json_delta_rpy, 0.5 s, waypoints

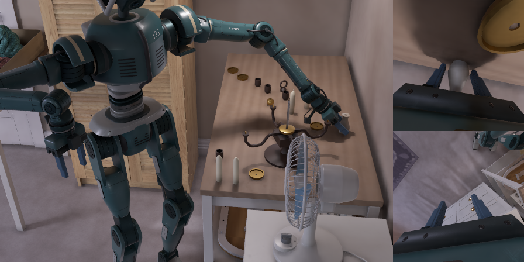R 316 -376 1082, 9 2 -100, -29 96 -1, 60. L 465 701 842, 50 50 -71, -71 71 0, 58. Base. Camera 1464 -779 1940, -68 50 -54, 61 79 -3

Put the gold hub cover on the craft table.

{"left": {"position": {"x": 0.0, "y": -0.1, "z": -0.2}, "grip": 0.73}}
